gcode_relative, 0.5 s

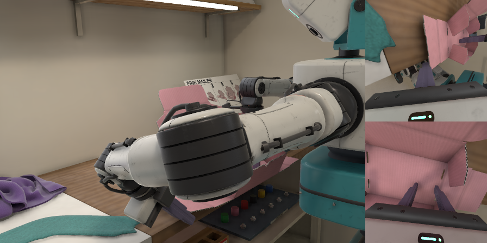R 359 -71 15, 1 0 -100, 6 -100 0, 56. L 312 287 8, -1 -70 -71, -1 -71 71, 0. Base. Camera -168 806 380, 67 -72 -20, -74 -67 -4

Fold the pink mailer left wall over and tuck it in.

T2 G91 G1 X0.3 Y-9.3 Z34.9
